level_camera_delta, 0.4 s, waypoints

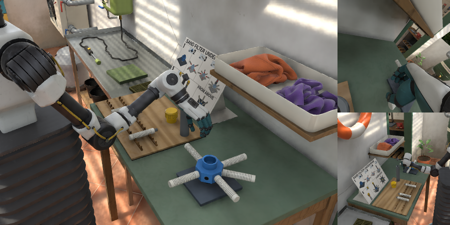R 110 713 1027, 7 100 -3, 89 -8 -46, 36, tips 16 21 124, 21 72 125, 4 72 125, -12 73 122, -27 75 109. Base. Camera 832, 0 53 85, 100 1 0

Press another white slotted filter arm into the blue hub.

R499506501500505500501t500500500i500500500m500500500l500500500 B500500500
